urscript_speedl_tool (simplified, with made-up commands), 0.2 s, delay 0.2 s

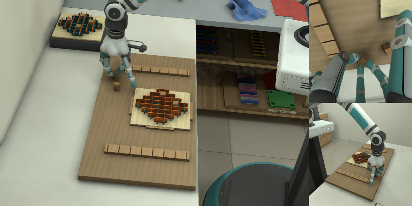R -66 1012 1429, 0 100 0, -93 0 -36, 16, tips 0 -14 147, 106 -34 136, 11 15 147, -9 13 146, -103 -34 137. Camera 1068, 5 63 78, 100 -7 0

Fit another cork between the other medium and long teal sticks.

speedl(in_tool([0.092, -0.032, -0.096, 0.11, 0.13, 0.54]), a=5)
rq_move(253)
set_thumb([0.000, 0.000, 0.000])
set_index([-0.017, 0.005, 0.012])
set_middle([0.000, -0.006, -0.002])
set_ring([0.000, 0.000, 0.000])
set_little([0.005, 0.001, 0.003])
